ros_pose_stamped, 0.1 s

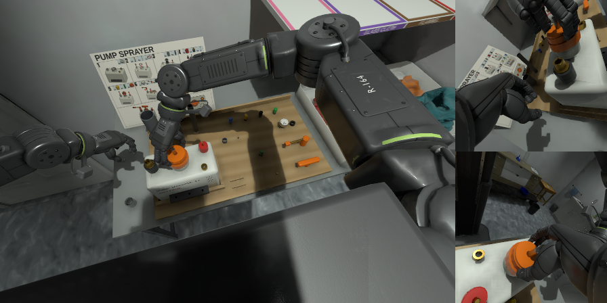R 391 63 224, -3 -4 -100, -65 76 -1, 51, tips 12 8 105, 20 71 105, 5 71 105, -8 35 47, -18 35 43. L 443 209 191, 0 0 -100, -65 76 0, 21, tips 12 -23 105, 20 -56 105, 5 -56 105, -8 -34 55, -18 -33 50. Base. Head -15 61. Camera 117 -15 682, 46 -13 -88, -26 -97 0
right_pose: {position: {x: 0.3909, y: 0.0629, z: 0.2240}, orientation: {x: 0.344, y: -0.939, z: 0.012, w: 0.021}}
right_gripper: {position: 0.0506}
right_thumb: {thumb_x: 0.0123, thumb_y: 0.0077, thumb_z: 0.1047}
right_index: {index_x: 0.0204, index_y: 0.0711, index_z: 0.1053}
right_middle: {middle_x: 0.0049, middle_y: 0.0708, middle_z: 0.1052}
right_ring: {ring_x: -0.0084, ring_y: 0.0350, ring_z: 0.0474}
right_little: {little_x: -0.0184, little_y: 0.0348, little_z: 0.0429}
left_pose: {position: {x: 0.4432, y: 0.2089, z: 0.1909}, orientation: {x: 0.344, y: -0.939, z: 0.000, w: 0.000}}
left_gripper: {position: 0.0206}
left_thumb: {thumb_x: 0.0125, thumb_y: -0.0227, thumb_z: 0.1048}
left_index: {index_x: 0.0198, index_y: -0.0560, index_z: 0.1052}
left_middle: {middle_x: 0.0052, middle_y: -0.0560, middle_z: 0.1053}
left_ring: {ring_x: -0.0083, ring_y: -0.0338, ring_z: 0.0554}
left_little: {little_x: -0.0179, little_y: -0.0329, little_z: 0.0499}
base: {forward: 0.0000, left: 0.0000, turn_left: 0.000}
head: {pan: -0.264, tilt: 1.068}

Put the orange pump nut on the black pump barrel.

right_pose: {position: {x: 0.3907, y: 0.0626, z: 0.2173}, orientation: {x: 0.235, y: -0.972, z: 0.010, w: 0.022}}
right_gripper: {position: 0.0354}
right_thumb: {thumb_x: 0.0135, thumb_y: 0.0268, thumb_z: 0.1025}
right_index: {index_x: 0.0193, index_y: 0.0606, index_z: 0.1044}
right_middle: {middle_x: 0.0050, middle_y: 0.0627, middle_z: 0.1039}
right_ring: {ring_x: -0.0085, ring_y: 0.0351, ring_z: 0.0472}
right_little: {little_x: -0.0181, little_y: 0.0348, little_z: 0.0430}
left_pose: {position: {x: 0.4434, y: 0.2090, z: 0.1908}, orientation: {x: 0.344, y: -0.939, z: 0.000, w: 0.000}}
left_gripper: {position: 0.0210}
left_thumb: {thumb_x: 0.0125, thumb_y: -0.0226, thumb_z: 0.1048}
left_index: {index_x: 0.0198, index_y: -0.0558, index_z: 0.1051}
left_middle: {middle_x: 0.0051, middle_y: -0.0563, middle_z: 0.1053}
left_ring: {ring_x: -0.0083, ring_y: -0.0338, ring_z: 0.0556}
left_little: {little_x: -0.0177, little_y: -0.0329, little_z: 0.0499}
